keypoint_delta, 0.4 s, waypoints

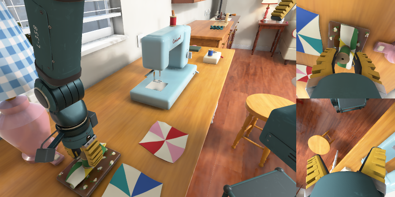R 471 88 594, 0 100 0, -96 0 -28, 87. L -177 347 275, 0 100 0, -90 0 43, 40. Camera 402, -2 54 84, 100 4 0

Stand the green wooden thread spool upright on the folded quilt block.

L502500499483500508516500493
